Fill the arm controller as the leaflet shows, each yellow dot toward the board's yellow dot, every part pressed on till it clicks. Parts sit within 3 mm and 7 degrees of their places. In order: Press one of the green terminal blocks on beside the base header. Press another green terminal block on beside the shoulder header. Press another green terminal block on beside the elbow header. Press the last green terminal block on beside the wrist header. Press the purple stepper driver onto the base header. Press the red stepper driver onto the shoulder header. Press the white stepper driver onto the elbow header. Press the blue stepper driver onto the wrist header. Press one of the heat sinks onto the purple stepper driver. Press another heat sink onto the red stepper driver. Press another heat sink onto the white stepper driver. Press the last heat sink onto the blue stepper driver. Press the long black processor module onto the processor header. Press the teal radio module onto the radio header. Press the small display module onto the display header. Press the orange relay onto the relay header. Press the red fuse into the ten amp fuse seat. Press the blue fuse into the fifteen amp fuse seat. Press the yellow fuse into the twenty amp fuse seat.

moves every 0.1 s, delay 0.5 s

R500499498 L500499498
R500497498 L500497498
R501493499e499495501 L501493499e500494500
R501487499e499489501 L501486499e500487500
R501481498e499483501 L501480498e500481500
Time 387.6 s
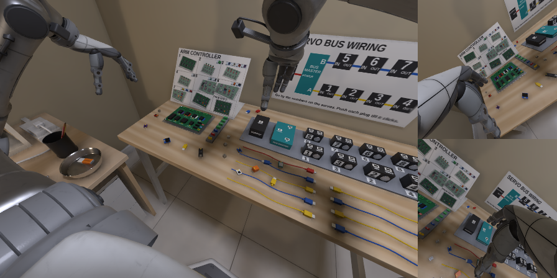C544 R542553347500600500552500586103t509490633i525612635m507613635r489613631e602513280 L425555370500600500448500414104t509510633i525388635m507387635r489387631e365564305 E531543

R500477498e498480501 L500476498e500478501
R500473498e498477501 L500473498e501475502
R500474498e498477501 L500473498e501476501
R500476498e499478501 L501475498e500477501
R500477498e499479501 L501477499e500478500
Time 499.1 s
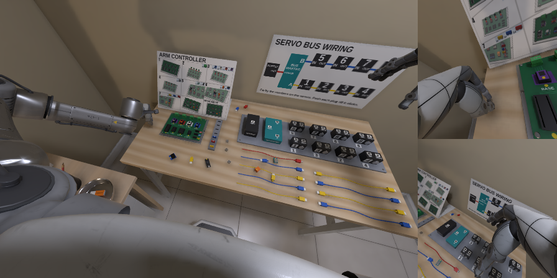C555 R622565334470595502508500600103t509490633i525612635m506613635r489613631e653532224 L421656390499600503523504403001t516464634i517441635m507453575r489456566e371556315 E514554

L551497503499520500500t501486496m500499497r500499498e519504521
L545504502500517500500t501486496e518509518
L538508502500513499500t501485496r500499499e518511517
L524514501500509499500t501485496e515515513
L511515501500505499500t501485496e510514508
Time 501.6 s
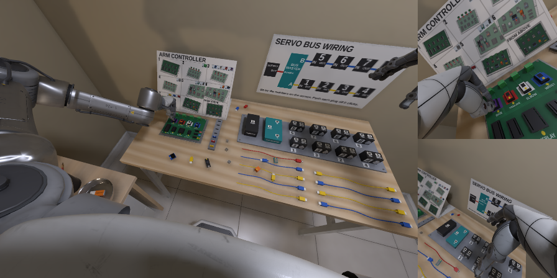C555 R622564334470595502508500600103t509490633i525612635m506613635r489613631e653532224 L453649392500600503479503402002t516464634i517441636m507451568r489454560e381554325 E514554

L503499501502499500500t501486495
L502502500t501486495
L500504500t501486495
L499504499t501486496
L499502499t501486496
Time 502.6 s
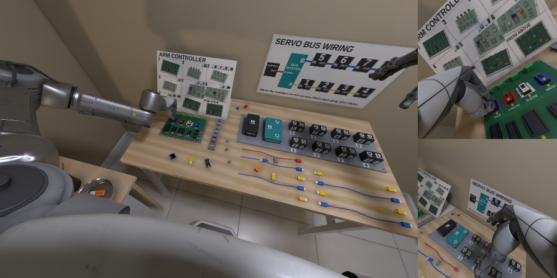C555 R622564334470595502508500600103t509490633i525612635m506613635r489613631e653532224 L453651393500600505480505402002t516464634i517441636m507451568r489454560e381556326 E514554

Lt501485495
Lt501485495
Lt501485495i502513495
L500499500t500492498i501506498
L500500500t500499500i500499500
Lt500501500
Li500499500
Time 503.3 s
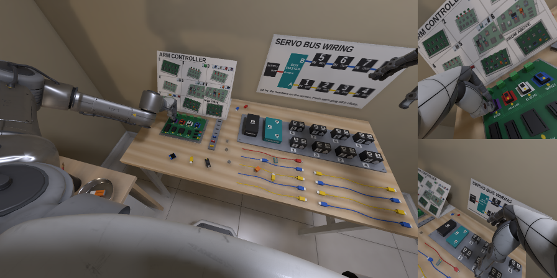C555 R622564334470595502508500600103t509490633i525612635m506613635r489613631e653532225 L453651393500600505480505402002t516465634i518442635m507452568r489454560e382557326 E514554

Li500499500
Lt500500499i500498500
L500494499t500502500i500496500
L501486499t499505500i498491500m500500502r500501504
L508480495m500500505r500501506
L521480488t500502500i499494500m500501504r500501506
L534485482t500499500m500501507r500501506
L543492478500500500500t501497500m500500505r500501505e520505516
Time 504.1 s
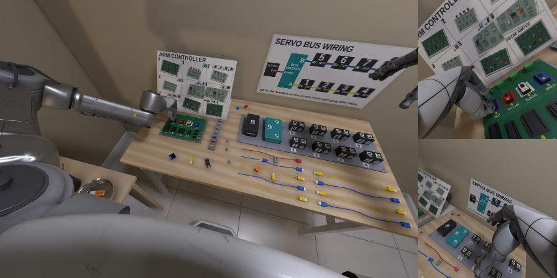C555 R622564334470595502508500600103t509490633i525612635m506613635r489613631e653532224 L454651393500600505480505402006t516468634i518440635m507452568r489454560e382557326 E514554

L548498476500499500500m500499504r500501504e527510520
L551501475m500500502e533514522
L551503474t500499500m500500502e535517521
L550502474499500500500e538517520
L550503473m499500502e541518519
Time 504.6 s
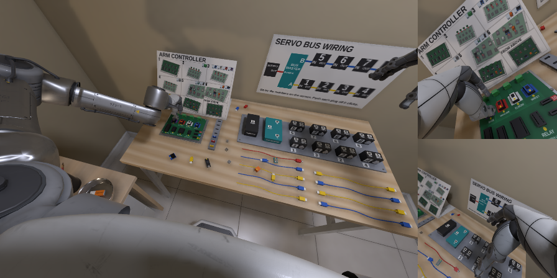C555 R622564334470595502508500600103t509490633i525612635m506613635r489613631e653532224 L463643388500600505480505402013t515471634i516431635m507453575r489456568e383554327 E514554

L550503474499499500500e544517518
L550503474e547518516
L550502475e549516514
L545502477e545516510
L539502480e540513507
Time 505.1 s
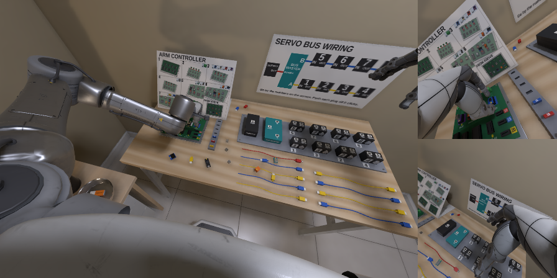C555 R621564334470595502508500600103t509490633i525612635m506613635r489613631e652532224 L489644375500600505481505402011t515469634i516430635m507452579r489456571e399561337 E514554

L529501485e531510504
L521501488e523506503
L512501492
hold
hold
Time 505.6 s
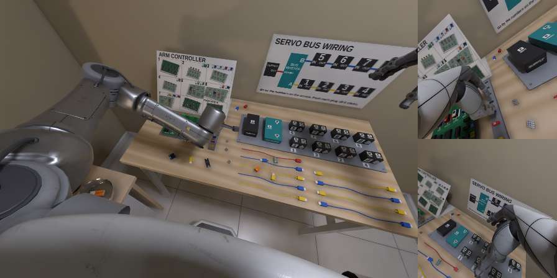C555 R621564334470595502508500600103t509490633i525612635m506613635r489613631e652532224 L514646362500600504482504402011t515469634i517430635m506453580r489456571e421569344 E514554

L499499499
hold
hold
hold
hold
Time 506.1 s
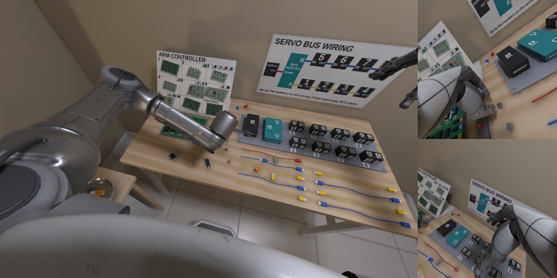C555 R621564334470595502508500600103t509490633i525612635m506613635r489613631e652532224 L522647358500600504482504402011t515469634i517430635m506453580r489456571e431572345 E514554

L499503499
L501511498
L502518498
L502522498
L500520499500500499500
L499517498
L499511499t501496500i500503500
L499506499500500500500t501495500i500504500
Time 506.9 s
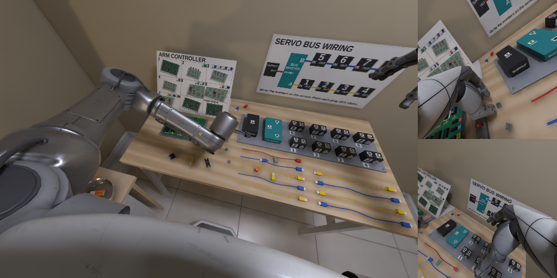C555 R621564334470595502508500600103t509490633i525612635m506613635r489613631e652532224 L522648358500600504482504402011t515469634i517430635m506453580r489456571e432574345 E514554

Lt501495500i500505500
L499502500t501494500i500505500
L499501501t501494500i500505500
Lt501493499i500505500
L498500500t501492499i500505500
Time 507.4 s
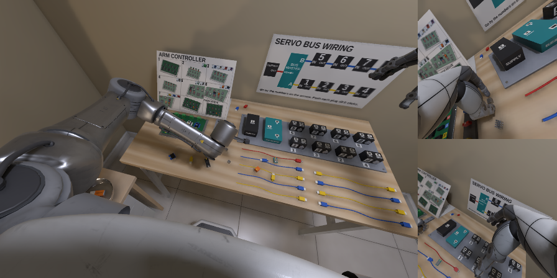C555 R621564334470595502508500600103t509490633i525612635m506613635r489613631e652532224 L523658358501600504482504402011t515468634i517431635m506453580r489456571e433581343 E514554

Lt501494498i501503499
Lt501490497i502508497m500501498r500500498
Lt501485495i502514494m501500496r500500497
Lt501484495i502515494r500500497
L499494499t501484495m500500497r500500497
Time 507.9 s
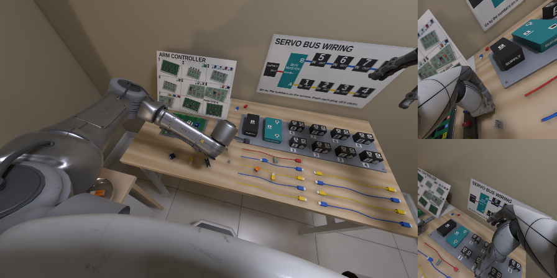C555 R621564334470595502508500600103t509490633i525612635m506613635r489613631e652532225 L523658358501600503481503402003t516464635i517438636m506452580r489456571e433581343 E514554

L499486499t501484495m500500497r500500497
L497475501t501484495m500500497r500500497
L493467502t501484495m500500497r500500497e493478506
L482467508t501484495m500500497r500499497e481473505
L465475516t501484495m500500497r500499497e465475500
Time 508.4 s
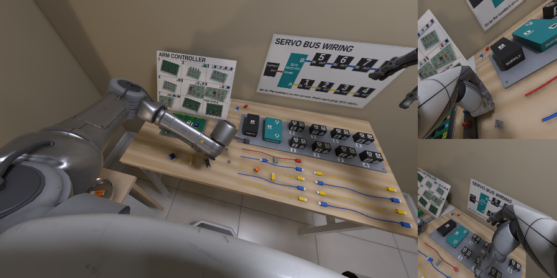C555 R621564334470595502508500600103t509490633i525612635m506613635r489613631e652532224 L523658358501600503482503402000t516462635i517439635m507452577r489456568e433581343 E514554

L453486522t501484495m500500497e454480494
L448494525499501500500t501484495m500500497r500499498e452482490
L448498526t501485495m500499497e453483487
L447499526500501500500t501485495r500499499e457484485
L448499525t501485495r500499499e459485483
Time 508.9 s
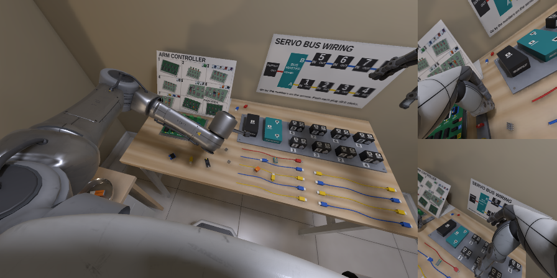C555 R621564334470595502508500600103t509490633i525612635m506613635r489613631e652532224 L520646359501600504481504402000t516462635i517439635m507452572r489456564e429573345 E514554

L450501524t501485495e464487483
L450501524t501485495e466487482
L450500525500501500500t501485495e471487483
L454502524t501485495e475490484
L460508520t501485495e483496488
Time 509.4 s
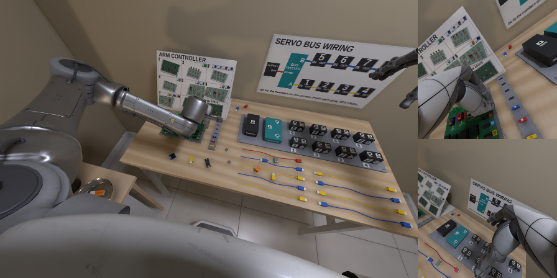C555 R621564334470595502508500600103t509490633i525612635m506613635r489613631e652532224 L495642372500600503480503402000t516462635i517439635m507451568r489454561e405563340 E514554

L471512513t501485495
L484514506t501485495
L494512502t501485495
Lt501485495
Lt501485495
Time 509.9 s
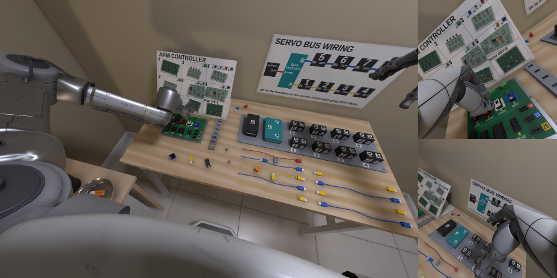C555 R622564334470595502508500600103t509490633i525612635m506613635r489613631e653532224 L471643385500600503479503402000t516462635i517439635m507451568r489454560e388556331 E514554

L500499498t501485495
Lt501485495
Lt501485495
Lt501485495
Lt501485495
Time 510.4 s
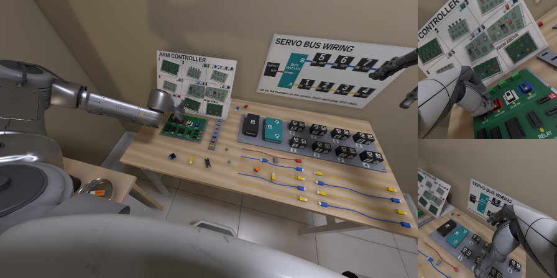C555 R622564334470595502508500600103t509490633i525612635m506613635r489613631e653532224 L463649389500600503479503402000t516462635i517439635m507451568r489454560e385558328 E514554

Lt501485495
Lt501485495
Lt501485495
L500500499t501485495
L501500499501500499500t501485495
L501502499t501485495
L500503499t501485495
L500503499t501485495
L500502499t501485495
L500502499t501485495
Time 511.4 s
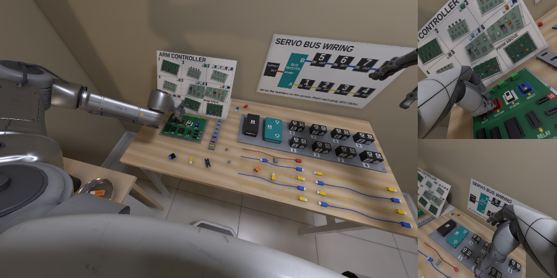C555 R622564334470595502508500600103t509490633i525612635m506613635r489613631e653532224 L463649389500600503479503402000t516462635i517439635m507451568r489454560e385558328 E514554

L499502500t501485495
L499502500t501485495
L499502499t501485495
Lt501485495
Lt501485495
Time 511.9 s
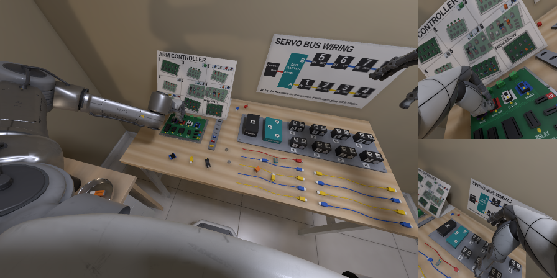C555 R622564334470595502508500600103t509490633i525612635m506613635r489613631e653532224 L464650389501600504479504402000t516462635i517439635m507451568r489454560e385560328 E514554

Lt501485495
Lt501485495
Lt501485495
L499500499t500492498i501507498
Lt500501500i500501500
Li500499500
hold
Lt500500499i500499500
Lt500501500
L499495499t500503500i500498500
L500486498t499506500i499493499m500501503r500501503
L506480494500501500500t499504500i499493499m500501505r500501506
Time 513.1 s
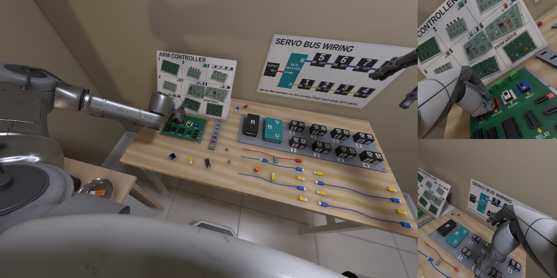C555 R622564334470595502508500600103t509490633i525612635m506613635r489613631e653532224 L464651389501600504479504402003t516463635i517438636m507451568r489454560e385560328 E514554

L517480486500503500500i499496500m500501508r500501507
L527486479500506501500m500500505r500501506
L536493474500509500500m500499504r500501505e515502511
L541499471500511500500m500500502r500501504e519507513
L542502469500512500500m499500502r500501502e521511513
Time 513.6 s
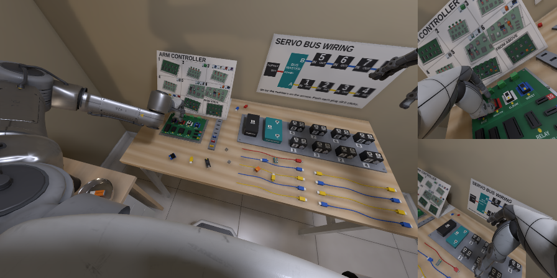C555 R622564334470595502508500600103t509490633i525612635m506613635r489613631e653532224 L464648389501600504479504402009t516468634i517433635m507452569r489454562e385559328 E514554

L542504467500513500500m499500502e522512513
L542503466500514500500m500500502e524512513
L542503466500515500500m500500502e525511513
L542503467499514500500m500500502e527511513
L541503467499513500500e530511513
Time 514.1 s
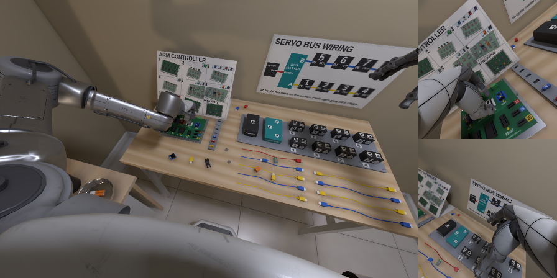C555 R622564334470595502508500600103t509490633i525612635m506613635r489613631e652532224 L480644377501600504466504406011t515469635i516430635m507452577r489456571e389558331 E514554

L540502467499512500500e531511512
L536502470500510500500e531510511
L531501474500508500500
L524501480500505499500
L517500485500503499500
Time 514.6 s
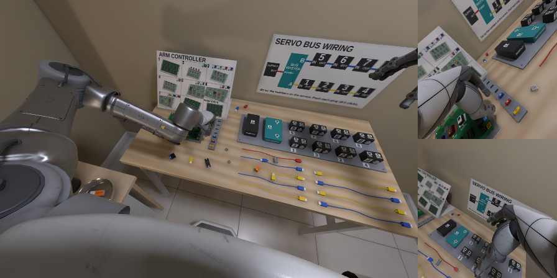C555 R621564334470595502508500600103t509490633i525612635m506613635r489613631e652532224 L502646360501600503444504417011t515469635i516430635m507453579r489457571e401564338 E514554

L510500490
hold
hold
hold
hold
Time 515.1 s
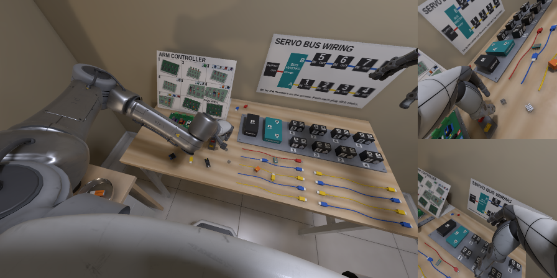C555 R621564334470595502508500600103t509490633i525612635m506613635r489613631e652532224 L518647347502600503433504426011t515469635i516430635m507453580r489457571e415569342 E514554

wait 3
L499504499
L501511499500501500500
L502517498
L501520498500501500500
L500520498
L499517499
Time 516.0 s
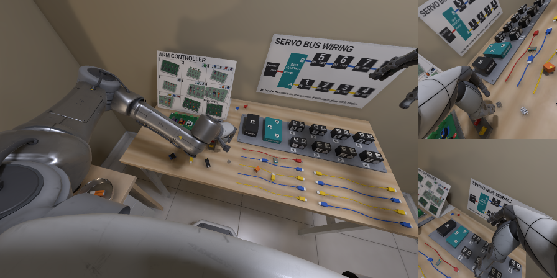C555 R621564334470595502508500600103t509490633i525612635m506613635r489613631e652532224 L520647345502600503433504426011t515469635i516430635m507453580r489457571e418571343 E514554

L499511499t501496500i501504500
L499505499t501494500i501505500
Li500505500
L500502500t501493499i500505500
L500501500t501492499i500505500
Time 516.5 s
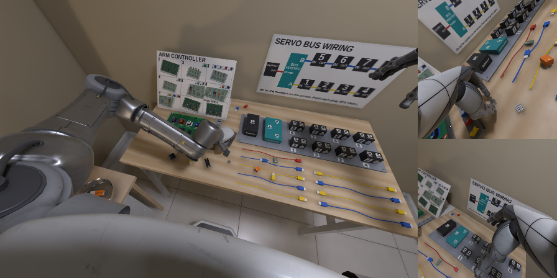C555 R621564334470595502508500600103t509490633i525612635m506613635r489613631e652532224 L521655345502600503432503427011t515469635i516430635m507453580r489457571e419577341 E514554

L500500500i500505500
Lt500498500i500503500
Lt500494498i501506498
Lt501488496i502511495m500500496r500500497
Lt502485495i503514494
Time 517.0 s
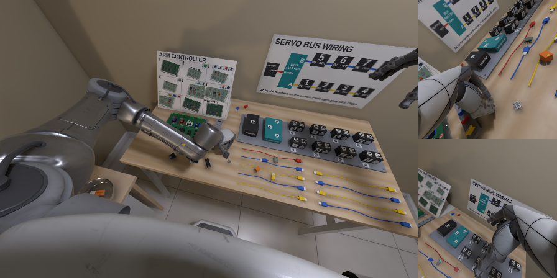C555 R622564334470595502508500600103t509490633i525612635m506613635r489613631e653532225 L521658345501600503432503427006t516467635i517436636m507453580r489457571e419579341 E514554

Lt501485495r500500497
L499495499t501485495i502514495m500500497r500500497
L499487499t501486495m500500497r500500497
L498476501500499500500t501486496m500500497r500500497
L494467504500498500500t501486496m500500497r500499497
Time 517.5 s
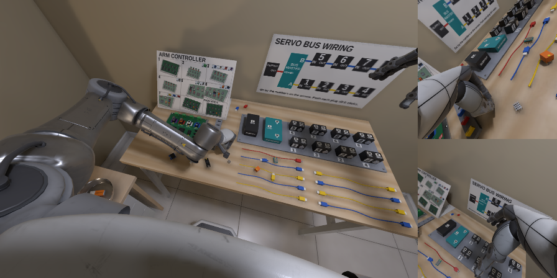C555 R621564334470595502508500600103t509490633i525612635m506613635r489613631e652532224 L521658345502600503432503427001t516463635i517439636m507452579r489457570e419580341 E514554

L486468511500495500500t501486496m500500497r500499497e488473504
L474475521500492500500t501485495m500500497r500499497e479474500
L464485530500489500500t501485495m500500497e472479495
L458493534500487500500t501485495m500499497r500499498e469485491
L456497535500486500500t501486495r500498499e471489489
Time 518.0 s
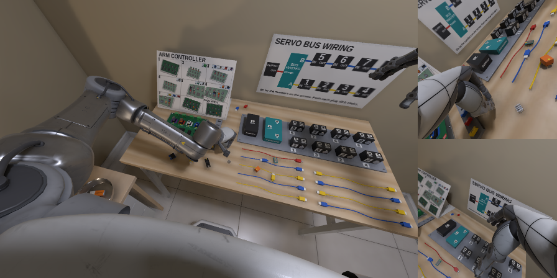C555 R621564334470595502508500600103t509490633i525612635m506613635r489613631e652532224 L521653345502600503432503427000t516462634i517439635m507452573r489456565e418577341 E514554

L456499535500486500500t501486495e474490489
L457499535500486500500t501486495
L458501534500486500500t501486496
L459502534500486500500t501486496
L460502534500487500500t501486496e485492492
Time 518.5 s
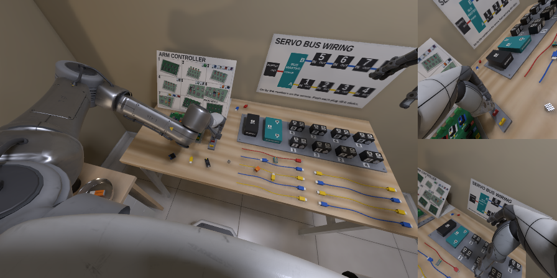C555 R621564334470595502508500600103t509490633i525612635m506613635r489613631e652532224 L508642357502600503444503417000t516462634i517439635m507452569r489455561e407565340 E514554

L464504531501490500500t501485495
L471507526501492500500t501485495
L480511517501494500500t501485495
L490513508t501486495
L496511501t501486495
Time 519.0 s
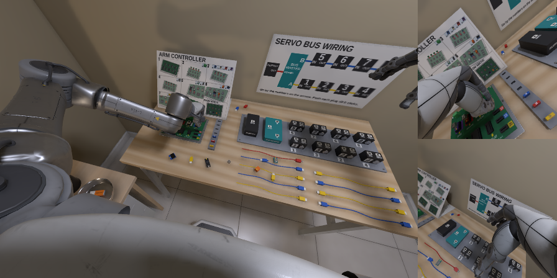C555 R621564334470595502508500600103t509490633i525612635m506613635r489613631e652532224 L486643375501600502466503406001t516462634i517439635m507451568r489453560e394562334 E514554

Lt501486496
Lt501486496
L500499499500499500500t501486496
Lt501485495
Lt501485495
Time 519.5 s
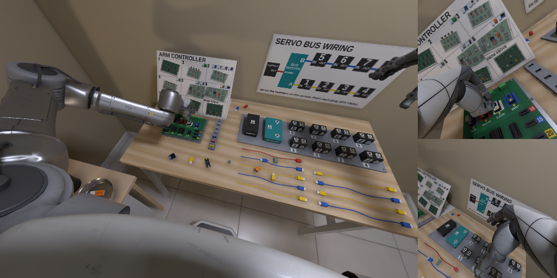C555 R622564334470595502508500600103t509490633i525612635m506613635r489613631e653532224 L474647387501600503478503402001t516462634i517439635m507451568r489453560e390562332 E514554

L499499500t501485495
Lt501486495
Lt501486495
Lt501486495
Lt501486496
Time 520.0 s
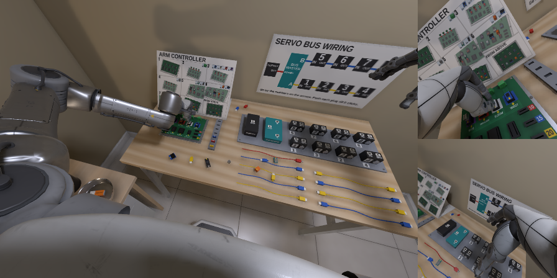C555 R621564334470595502508500600103t509490633i525612635m506613635r489613631e653532224 L474649386501600503479503402001t516462634i517439635m507451568r489453560e390563332 E514554

Lt501486496
L499500498501501501500t501486496
L499501497t501485495
L499503497501500501500t501485495
L499503499t501485495
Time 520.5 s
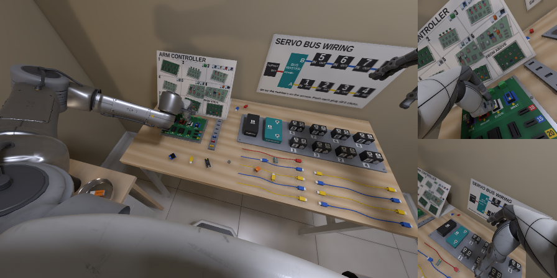C555 R621564334470595502508500600103t509490633i525612635m506613635r489613631e652532224 L474649387501600503479503402001t516462634i517439635m507451568r489453560e390563332 E514554

L499503499t501486495
L499502499t501486495
L499502499t501486496
L499502499t501486496
L499502499t501486496
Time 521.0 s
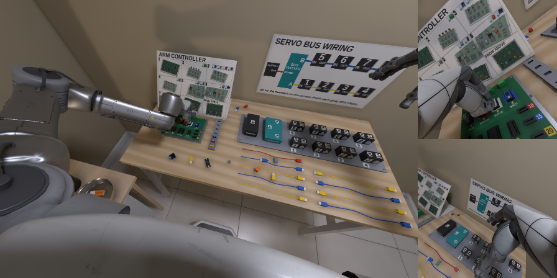C555 R621564334470595502508500600103t509490633i525612635m506613635r489613631e653532224 L474650386500600504479504402001t516462634i517439635m507451568r489453560e390564331 E514554

L499502499t501486495
Lt501486495
Lt501486496
Lt501486496
Lt501486496
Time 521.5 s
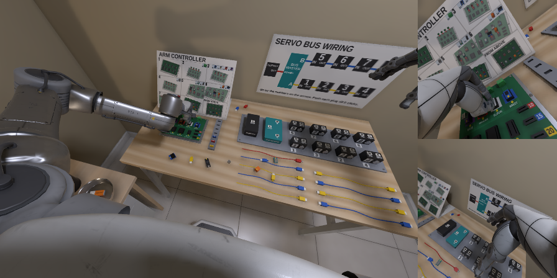C555 R621564334470595502508500600103t509490633i525612635m506613635r489613631e652532224 L474651386500600504479504402001t516462634i517439635m507451568r489453560e391565331 E514554

L499500499t500493498i501507498
Lt500500499i500501500
Lt500501500i500499500
hold
Lt500501500i500499500
L500500498
L500495498t500502500i500498500
L500486498t499505500i499493499m500501503r500501503
L505480492500501500500t500504500i499492499m500501504r500501506
L514480481500503500500i499495500m500501508r500501506
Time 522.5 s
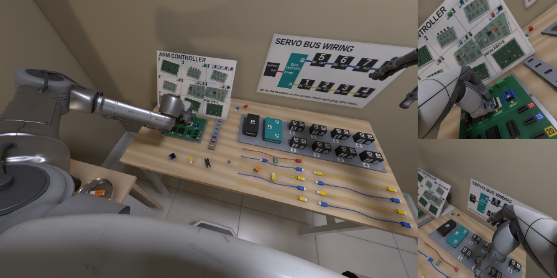C555 R621564334470595502508500600103t509490633i525612635m506613635r489613631e652532224 L474651386499600504479504402004t516464634i517438636m507451568r489453560e391565331 E514554

L524486470500506500500m500500505r500501506
L531493463499508500500i500501500m500499504r500502505e513503508
L535500459499510500500m500500502e515507509
L535503457499512500500m500500502e518511509
L535504456499512500500m500500502r500500501e520514509
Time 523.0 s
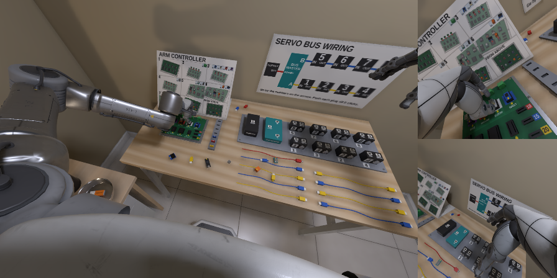C555 R621564334470595502508500600103t509490633i525612635m506613635r489613631e653532224 L475646384500600504478504403011t515468634i516430635m507452571r489454565e390563331 E514554

L534503457500513500500m500500502e521514509
L535502458500513499500e523514509
L534502459499513499500m500500502e525515508
L534502458499512499500e528514509
L533503459499511500500m499501501
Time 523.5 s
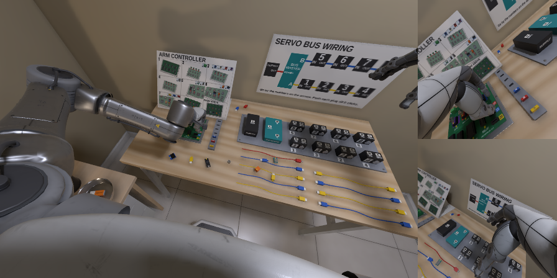C555 R621564334470595502508500600103t509490633i525612635m506613635r489613631e652532224 L492644364500600504462504408012t515469634i516430635m507452577r489457571e396565334 E514554

L531503463499509500500
L527503468499507500500
L521502474500505499500
L515501480500503499500
L509500488e514503502
